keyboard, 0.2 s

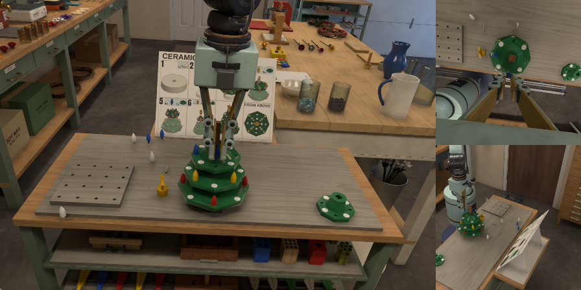R 26 408 652, -1 100 0, 100 1 1, 13. Camera 613, 3 52 85, 100 -6 0

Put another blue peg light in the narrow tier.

> f10 x4
